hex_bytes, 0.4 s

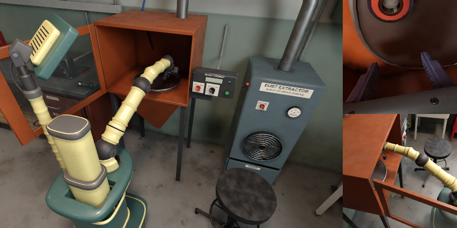R 32 665 1381, 19 78 59, -96 1 29, 66. Camera 1636, 2 60 80, 100 -3 0

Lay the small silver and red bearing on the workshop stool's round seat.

91A7DD6F760188353D667
